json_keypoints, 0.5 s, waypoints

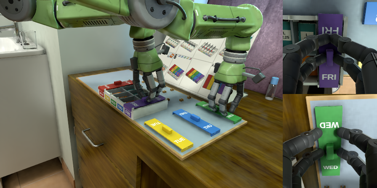R 632 -254 34, 0 -1 -100, -100 1 0, 20, tips 18 -18 147, 18 18 146, -18 18 146, -18 -18 146. L 462 -100 63, 21 -1 -98, 0 -100 1, 0, tips 18 6 146, 18 -7 146, -18 -12 146, -18 12 146. Base. Camera 81 -541 309, 57 73 -39, 80 -60 4
{"right": {"points": [632.2, -253.6, 153.7, 652.4, -254.4, 33.7, 612.2, -254.1, 33.7], "thumb": [18.4, -18.2, 146.7], "index": [18.4, 18.0, 146.3], "middle": [-18.4, 18.1, 146.4], "ring": [-18.4, -17.7, 146.2]}, "left": {"points": [436.4, -98.8, 180.2, 461.5, -109.9, 62.9, 461.6, -89.9, 62.7], "thumb": [18.4, 6.4, 146.1], "index": [18.4, -6.6, 145.9], "middle": [-18.4, -11.9, 146.1], "ring": [-18.4, 12.3, 146.2]}, "base": [0.0, 0.0, 0.000]}

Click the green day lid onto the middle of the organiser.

{"right": {"points": [631.7, -253.3, 154.5, 652.0, -254.1, 34.5, 611.6, -253.8, 34.4], "middle": [-18.4, 17.7, 147.1], "ring": [-18.4, -17.6, 146.2]}, "left": {"points": [435.5, -98.8, 183.4, 461.4, -109.9, 66.4, 461.5, -89.9, 66.2], "thumb": [18.4, 4.2, 145.2], "index": [18.4, -3.1, 144.3], "middle": [-18.4, -6.4, 144.6], "ring": [-18.4, 6.6, 144.5]}, "base": [0.0, 0.1, 0.000]}
